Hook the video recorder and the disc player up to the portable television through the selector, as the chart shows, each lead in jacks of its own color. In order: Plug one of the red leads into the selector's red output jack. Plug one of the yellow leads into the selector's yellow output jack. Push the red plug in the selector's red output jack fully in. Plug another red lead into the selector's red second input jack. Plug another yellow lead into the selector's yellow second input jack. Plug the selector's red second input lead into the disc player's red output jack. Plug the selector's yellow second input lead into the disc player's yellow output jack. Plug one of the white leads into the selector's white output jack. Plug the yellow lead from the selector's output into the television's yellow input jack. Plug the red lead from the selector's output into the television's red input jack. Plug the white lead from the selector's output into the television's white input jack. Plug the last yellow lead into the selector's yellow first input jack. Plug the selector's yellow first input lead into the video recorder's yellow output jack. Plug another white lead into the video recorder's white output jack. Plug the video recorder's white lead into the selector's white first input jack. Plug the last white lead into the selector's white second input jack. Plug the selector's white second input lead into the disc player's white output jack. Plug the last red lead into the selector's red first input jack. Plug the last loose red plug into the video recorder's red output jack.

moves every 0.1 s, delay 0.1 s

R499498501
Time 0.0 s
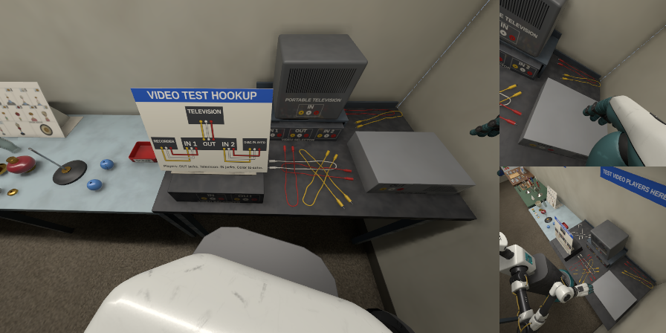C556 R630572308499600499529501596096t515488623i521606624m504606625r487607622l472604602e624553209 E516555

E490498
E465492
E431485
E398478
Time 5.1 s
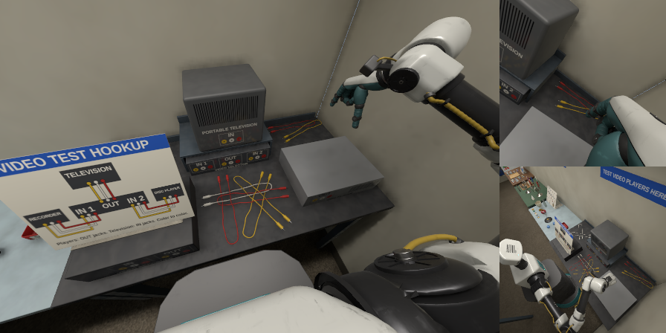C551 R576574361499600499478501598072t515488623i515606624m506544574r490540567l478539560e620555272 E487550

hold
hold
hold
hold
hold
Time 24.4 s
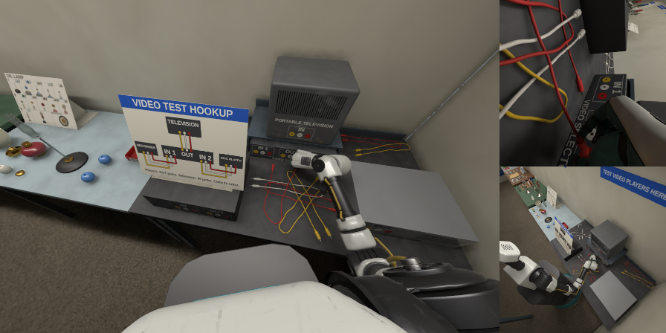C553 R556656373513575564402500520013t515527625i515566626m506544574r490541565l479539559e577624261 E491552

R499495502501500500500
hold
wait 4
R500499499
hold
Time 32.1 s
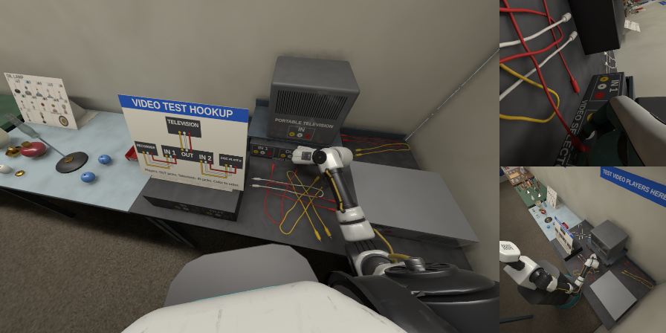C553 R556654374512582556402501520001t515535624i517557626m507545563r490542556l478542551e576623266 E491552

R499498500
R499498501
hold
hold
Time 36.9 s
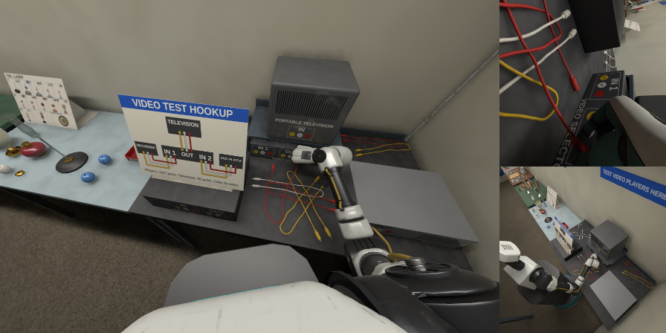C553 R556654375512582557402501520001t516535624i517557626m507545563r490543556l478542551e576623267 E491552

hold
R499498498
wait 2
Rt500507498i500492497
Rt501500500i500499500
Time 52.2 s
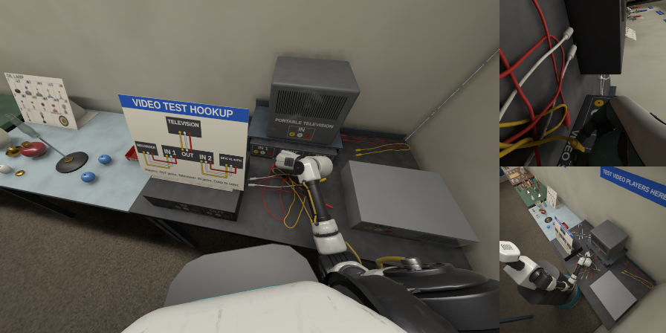C553 R538654372512574567402500518002t515534624i516557625m507544565r490542559l479541553e559630260 E491552

R500498499t502508498i500495499m500500501
hold
hold
hold
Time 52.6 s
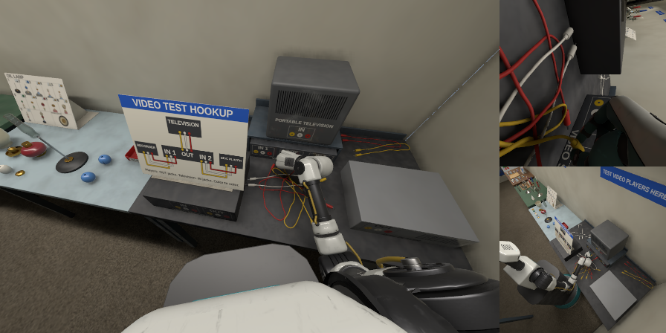C553 R539654371512574567402500518001t515535624i516558626m507544566r490542559l479541553e560630260 E491552

R499498500499501500500
R498498500498502500500
R498497501497504500500i501494498
R498497501496506500500
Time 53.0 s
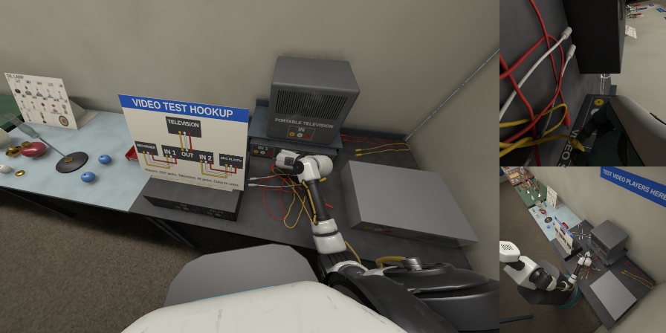C553 R538654372513575565402500520001t515535624i516558626m507544566r490542559l479541553e559630260 E491552

R498497502495507501500
R498497502495506501500t502508498
R499497501497505500500
R499498500498503500500
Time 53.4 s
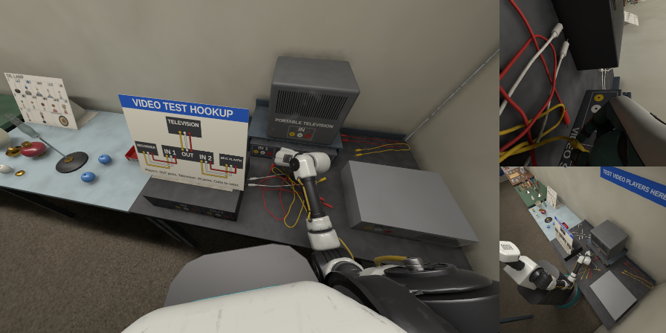C553 R538653372518579559404501528001t515535624i516557626m507544566r490542559l479541553e555630262 E491552

hold
hold
hold
R499498500
R499498500499500500500
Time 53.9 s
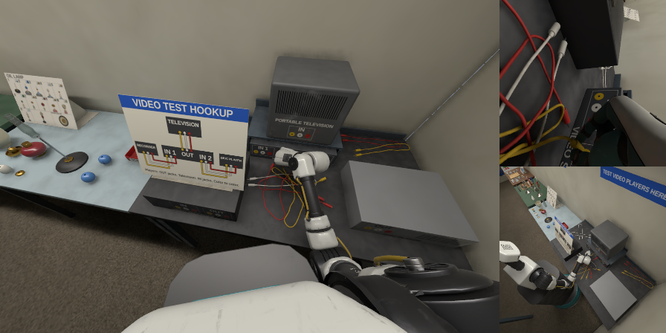C553 R538653372519580558405501530001t515535624i516557626m507544566r490542559l479541553e554631263 E491552

R499498501498499501500
R500498502498499501500
R501498503498499501500
R500499503
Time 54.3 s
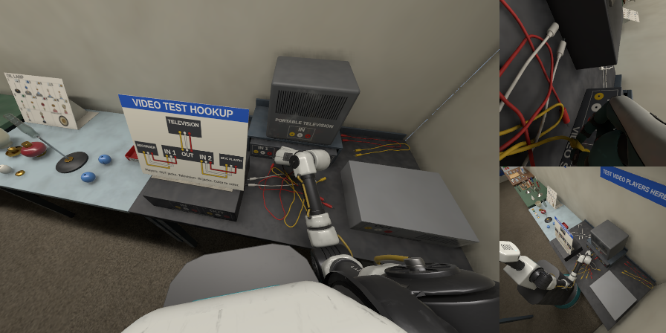C553 R538653373517581556404501529001t515535624i516557626m507544566r490542559l479541553e555630264 E491552

R500499503499499500500
R499499503
R500498503
R500498503
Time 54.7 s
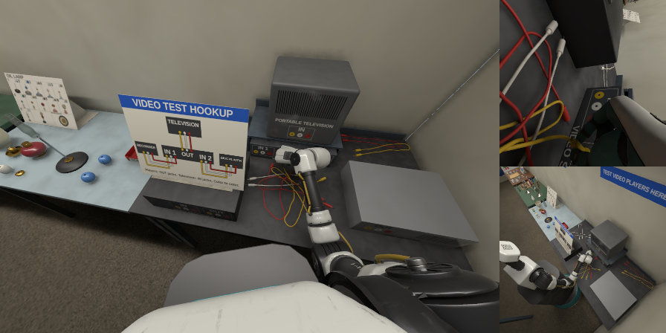C553 R539653374517582555404501528001t515535624i516557626m507544566r490542559l479541553e556629266 E491552

R500498503
hold
R499499501
R499499501
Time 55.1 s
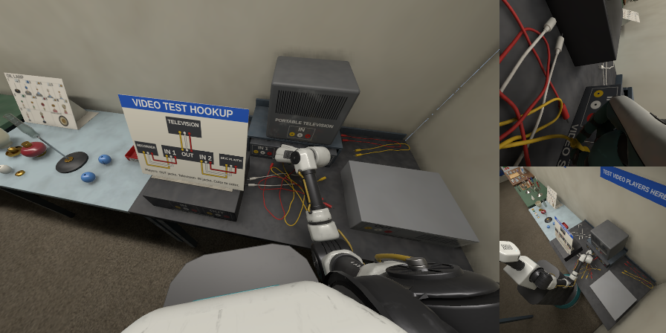C553 R539653375517582555404501528001t515535624i516558626m507544566r490542559l479541553e556629267 E491552

hold
hold
hold
hold
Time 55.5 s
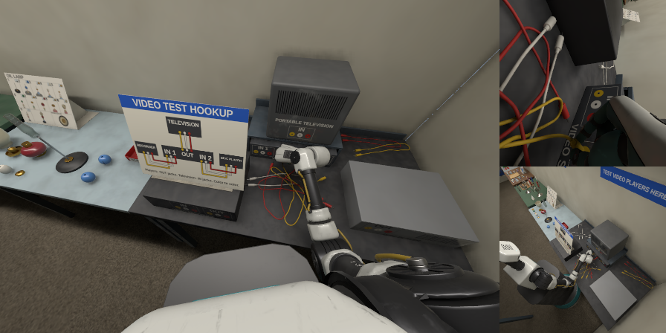C553 R539654376517582555404501528001t516535624i516558626m507544566r490542559l479541553e555629268 E491552

hold
R499498500
hold
hold
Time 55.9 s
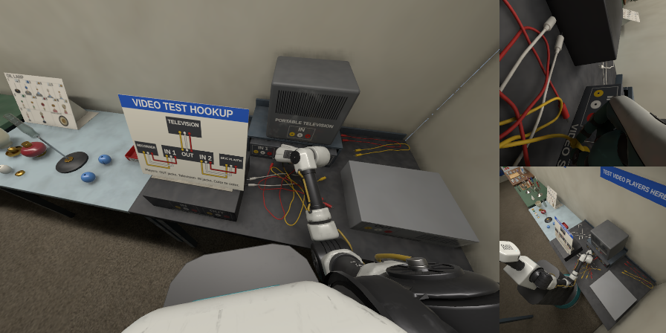C553 R539653376517582555404501528001t516535624i516558626m507544566r490542559l479541553e555629268 E491552

R500499501
R500499502
R500500502
R500500502t502509497i501493498m500500499r500501499l500500499
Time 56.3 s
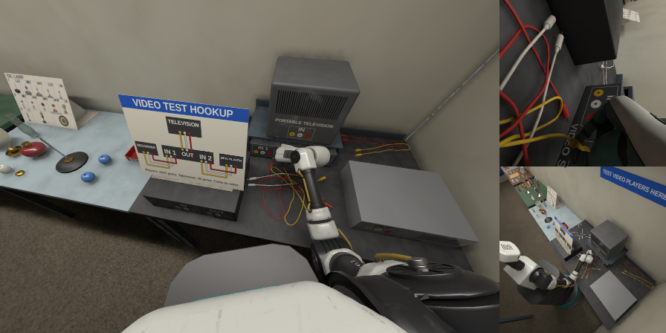C553 R539654376516582555404501528001t516535624i516557626m507544566r490542559l479541553e555629268 E491552

R500500502t501511497i501491498m500501498r500501498l500501499
Rt501512496i501490497l500501498
Rt501513496i502488496m500501498
Rt501515495i502487495r499500499
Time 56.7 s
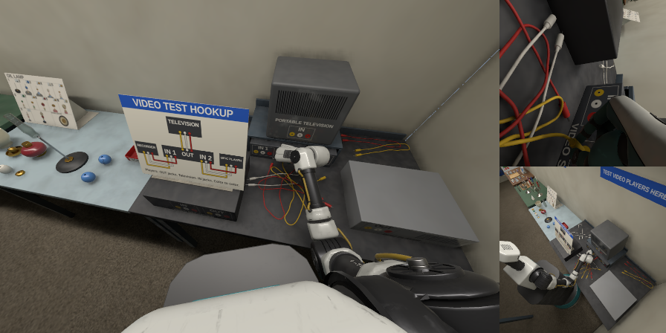C553 R539654377516582555404501528001t516535624i516557626m507545564r490543557l478542551e555629269 E491552

Rt501516495
hold
Rt501515495
hold
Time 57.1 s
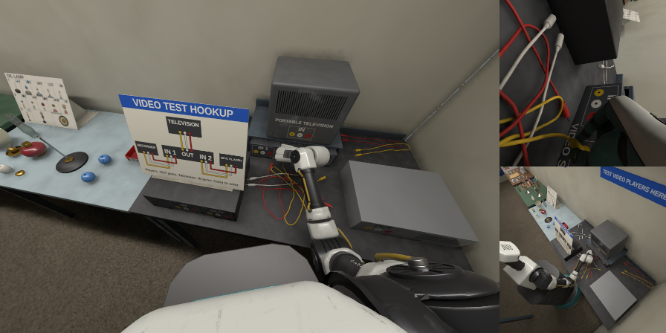C553 R539654377516582555404501528001t516535624i516557626m507545563r489543556l478542551e555629269 E491552

hold
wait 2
R499499500
hold
hold
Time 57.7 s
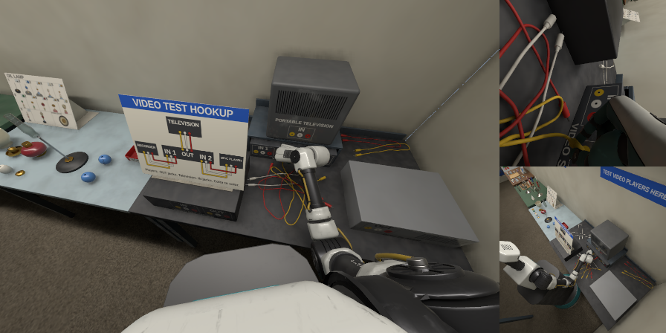C553 R539654377516582555404501528001t516535624i516557626m507545563r489543556l478542551e555629269 E491552

hold
Rt501510497i502491497
Rt500502499i500498499
Rt500498500i500501500
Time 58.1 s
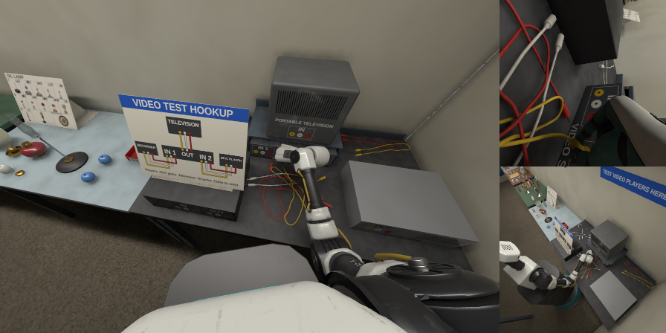C553 R539654377516582555404501528001t516535624i516557626m507545563r489543556l478542551e555629269 E491552

Rt500497500i499503500
Rt500495500i499506500m500500501r500500501l500500501
Ri499506500m500498504r500500502l500498504
Rt499498500m500497505r500498506l500499503
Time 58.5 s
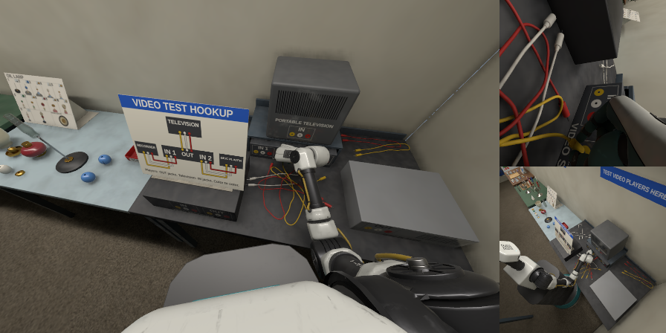C553 R539654377517582555404501528007t516531624i515560626m507545563r489543557l478542551e555629269 E491552

Ri500501500m499500505r500499504l501498505
Rm499500504r500501504l500500503
Rt500501500r500500503l500500503
Rm500500502
